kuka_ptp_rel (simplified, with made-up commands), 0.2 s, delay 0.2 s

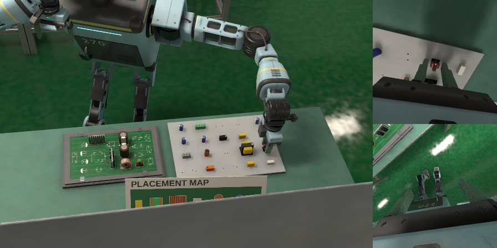R joints 128 27 -51 129 -51 115 -65, 269 -129 1149, 0 0 -100, 0 -100 0, 110. L joints 90 92 -71 77 -87 82 95, 368 694 882, 0 0 -100, 94 34 0, 32. Torso joints 400. Base. Camera 1500 529 2267, -64 -8 -76, -19 98 6

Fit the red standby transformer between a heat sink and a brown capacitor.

L: GRIP(0.0)
